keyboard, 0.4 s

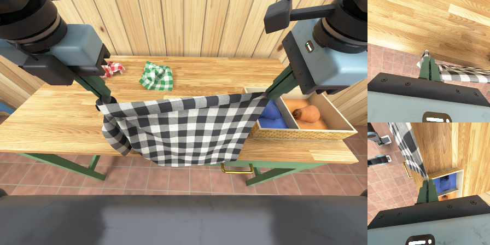R 197 182 208, 0 97 24, 0 -24 97, 2. L -178 180 208, 0 97 24, 100 0 0, 2. Base. Head 0 55. Camera 1243, 0 82 57, 100 0 0

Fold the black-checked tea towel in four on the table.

R> x2 B 80 -1 -0.2
